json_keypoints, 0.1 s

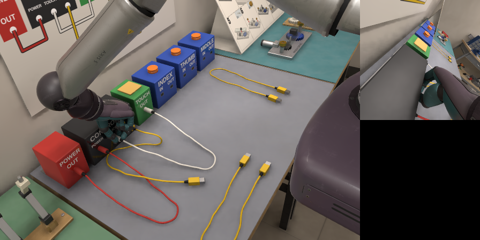R 595 131 849, -2 1 -100, 3 -100 -1, 5, tips 14 35 124, 24 56 125, 6 55 125, -10 43 56, -22 42 51. Base. Camera 43 451 1394, 55 -54 -64, -75 -66 -8
{"arm": {"points": [597.5, 129.1, 969.3, 594.7, 143.3, 849.5, 595.5, 118.2, 849.1], "thumb": [14.3, 35.2, 124.1], "index": [23.6, 56.1, 125.4], "middle": [6.5, 54.6, 125.0], "ring": [-10.1, 43.2, 55.8], "little": [-21.8, 41.9, 51.2]}, "base": [0.0, 0.0, 0.000]}

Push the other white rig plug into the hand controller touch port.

{"arm": {"points": [607.4, 132.9, 971.5, 606.1, 145.2, 851.7, 606.9, 125.2, 851.3], "thumb": [17.3, 56.1, 116.1], "index": [21.6, 46.5, 121.8], "middle": [5.5, 43.9, 119.6], "ring": [-10.3, 43.5, 55.6], "little": [-21.2, 41.0, 51.9]}, "base": [0.1, 0.1, 0.000]}
